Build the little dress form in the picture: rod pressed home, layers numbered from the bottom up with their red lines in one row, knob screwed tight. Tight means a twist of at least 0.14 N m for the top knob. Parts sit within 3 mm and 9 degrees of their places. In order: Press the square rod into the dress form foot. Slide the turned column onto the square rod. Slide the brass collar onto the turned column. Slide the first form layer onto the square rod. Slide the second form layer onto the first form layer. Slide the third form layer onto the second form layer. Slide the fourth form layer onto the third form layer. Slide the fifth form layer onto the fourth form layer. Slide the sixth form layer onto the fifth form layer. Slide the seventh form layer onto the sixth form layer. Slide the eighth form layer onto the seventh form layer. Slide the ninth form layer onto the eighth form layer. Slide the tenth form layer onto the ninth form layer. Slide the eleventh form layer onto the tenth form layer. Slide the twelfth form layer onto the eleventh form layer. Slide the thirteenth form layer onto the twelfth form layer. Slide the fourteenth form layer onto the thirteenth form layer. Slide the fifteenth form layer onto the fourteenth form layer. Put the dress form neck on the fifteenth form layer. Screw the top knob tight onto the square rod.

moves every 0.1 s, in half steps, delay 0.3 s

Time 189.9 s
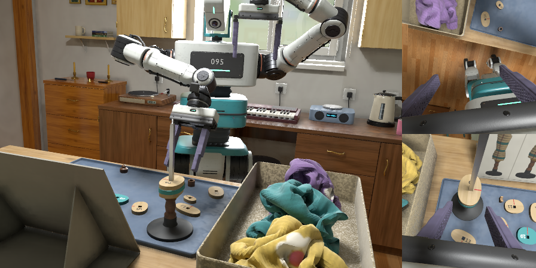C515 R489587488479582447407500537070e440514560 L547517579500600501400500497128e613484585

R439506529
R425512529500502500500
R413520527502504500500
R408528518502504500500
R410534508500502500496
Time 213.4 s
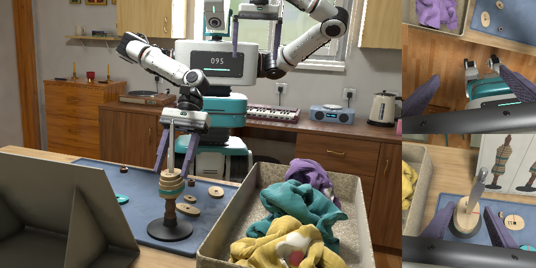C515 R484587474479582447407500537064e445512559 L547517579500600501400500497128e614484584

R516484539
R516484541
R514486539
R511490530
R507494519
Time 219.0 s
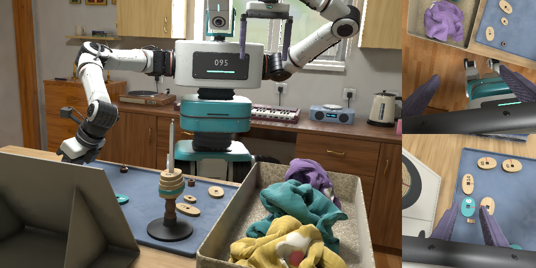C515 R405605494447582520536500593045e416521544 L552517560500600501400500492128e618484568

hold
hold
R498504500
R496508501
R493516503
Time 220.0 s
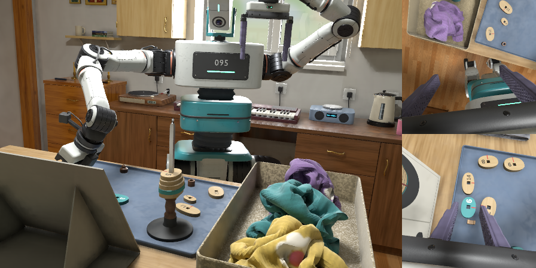C515 R403610495447582521536500593045e416522545 L552517560500600501400500492128e618484569

R489532506 Le500500500
R493524503e498518502
R496516499
R496514501
hold
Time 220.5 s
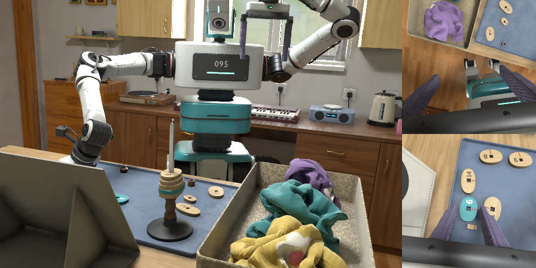C515 R400618496447582521536500593045e415528545 L552517560500600501400500492128e617485569

R498502502
hold
R500500500
hold
R500504500
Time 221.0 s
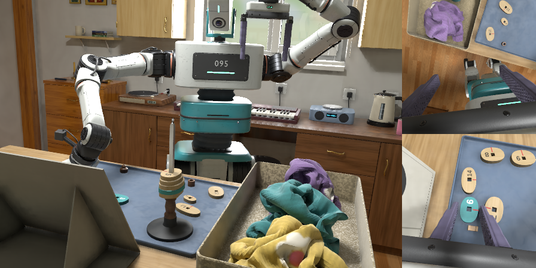C515 R399621496447582520536500593045e415530545 L552517560500600501400500492128e618485569

R500506502
R497508504
R495508503
R496508501
R496508501
R496508501
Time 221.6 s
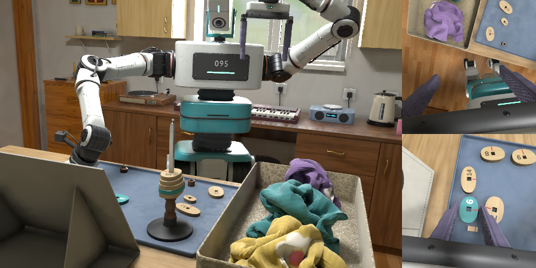C515 R399622497447582520536500593045e415531545 L552517560500600501400500492128e618485569

R493506503
R493502503
R493502503
hold
hold
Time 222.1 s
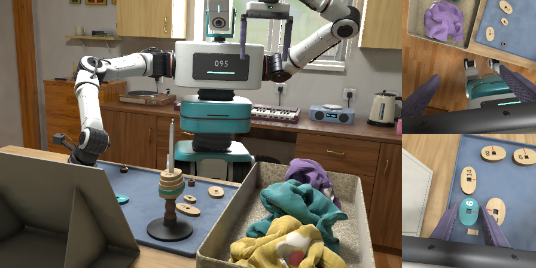C515 R398624497447582521536500593045e415532545 L552517560500600501400500492128e618485569

hold
R500500500500500500487
hold
hold
hold
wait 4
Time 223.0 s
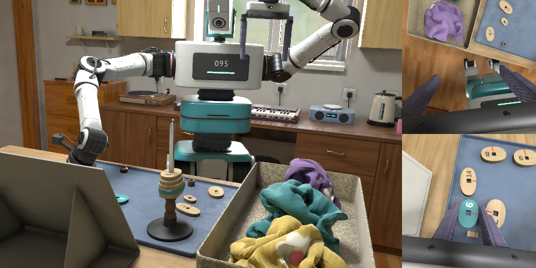C515 R397624497447582520536500593040e414532546 L552517560500600501400500492128e618485569

R500492500500500500490
R500484500
R500472500
R500460500
R502442500
R504430499
R510422498502496500500
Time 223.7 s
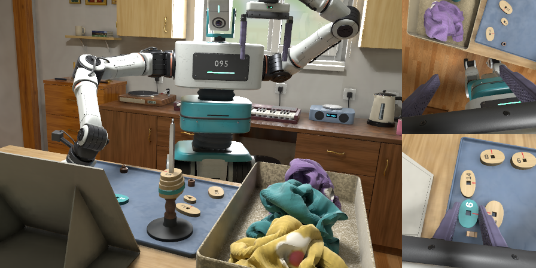C515 R397621497447582520536500593040e413530546 L552517560500600501400500492128e618485569

R517418497502490500500
R528418492502482500500
R540424488502476500500
R549436487500470502500
R552448488500468502500
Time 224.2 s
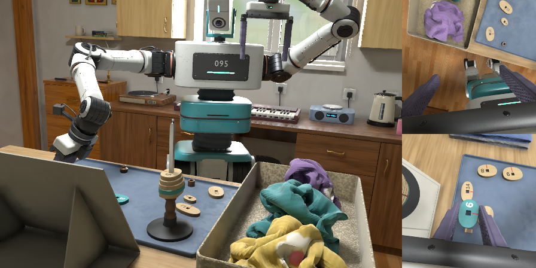C515 R399602497446582518532500595040e409520550 L552517560500600501400500492128e618485569

R555454484502466500500
R557454483502466500500e510468498
R559452485500464500500
R557454485500464498500
R555456484500466498500
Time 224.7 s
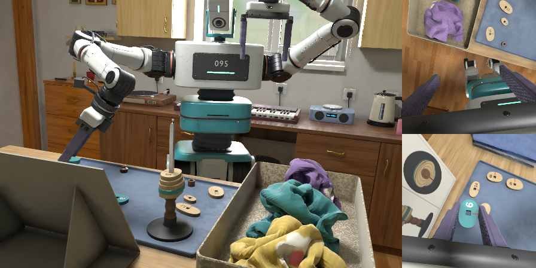C515 R412585493443582502504500600040e409511551 L552517560500600501400500492128e618485569

R557454483500466500500
R557454485500464500500
R557454485500464500500
R557454485500464500500
R557454487500466500500
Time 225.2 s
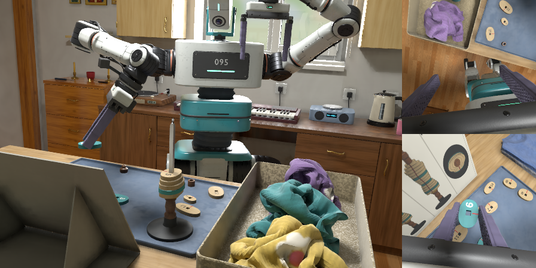C515 R428572489445582483470500595040e412504551 L552517560500600501400500492128e618484568

R557454485500466500500
R557456483500464500500e515476504
R559456483500464500500
R559456485500466500500
R561458485500468498500
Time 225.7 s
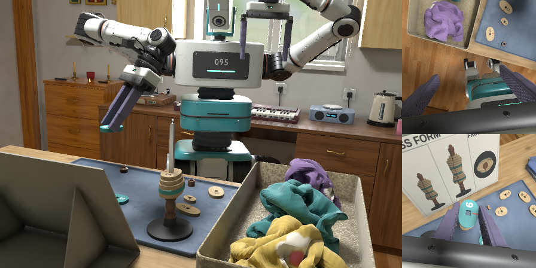C515 R444559485454582465440500580040e414498552 L552517560500600501400500492128e618484568

R563462484500468498500
R570466481500468500500
R574470477500470500500
R574482477500478500500
R570496479498484500500
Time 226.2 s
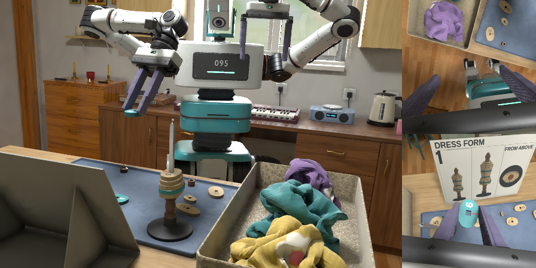C515 R461547480468582453417500556040e419493552 L552517560500600501400500492128e618484569

R561506483498488500500
R546510489500490500500
R525514494
R510516498
R502510500
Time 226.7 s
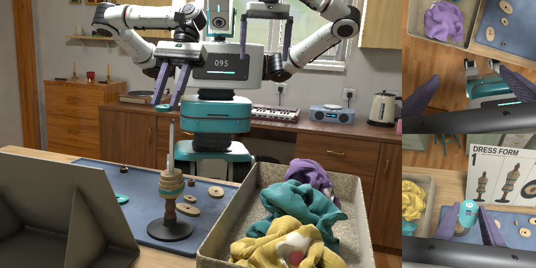C515 R480544475477582447408500539040e430491547 L552517560500600501400500492128e618484569

hold
hold
hold
hold
R498502498
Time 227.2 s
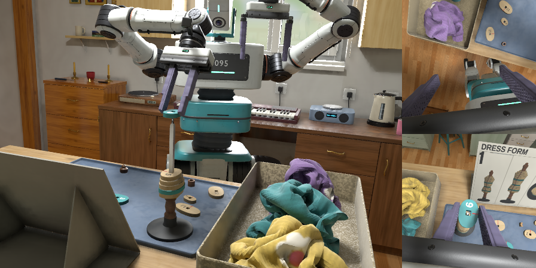C515 R484546474479582447407500537040e432492545 L552517560500600501400500492128e618484569

R499504496
R498506498
R500508498
R502510500
R502510500e498496500
R502510500
R500508500
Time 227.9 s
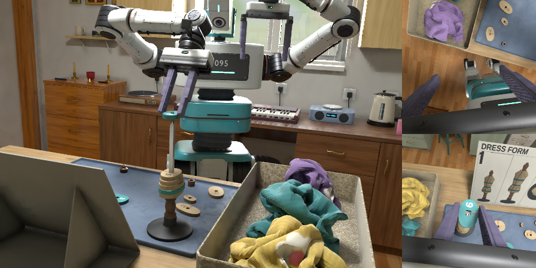C515 R483548473479582447407500537040e432493545 L552517560500600501400500492128e618484569

R500510500
R500510500
R502510500
R502508500
R500508500
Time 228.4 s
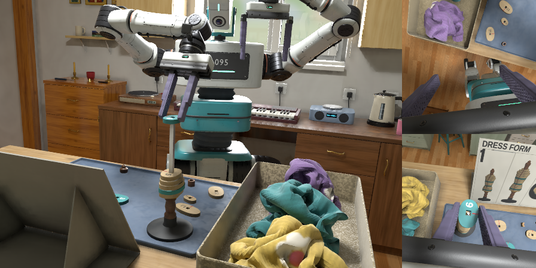C515 R484550473479582447407500537040e432493545 L552517560500600501400500492128e618484568

R498508500
R498508500
R500508500
R500508500
hold
